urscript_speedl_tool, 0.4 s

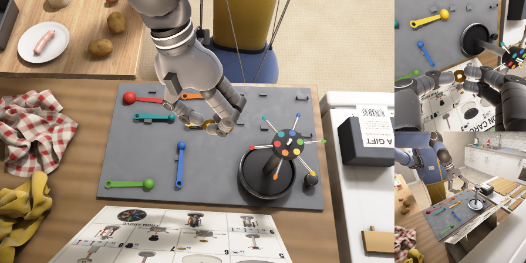R 0 468 209, 25 92 -31, 87 -35 -35, 14, tips 0 -21 159, 15 15 160, -15 15 161. Base. Camera 1555, -5 92 38, 100 5 0

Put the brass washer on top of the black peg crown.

speedl(in_tool([-0.005, 0.189, -0.001, 0.30, 0.33, -0.58]), a=5)
rq_move(255)
set_thumb([0.000, 0.000, 0.000])
set_index([0.000, 0.000, 0.000])
set_middle([0.000, 0.000, 0.000])
set_base([0.000, 0.000, 0.000])
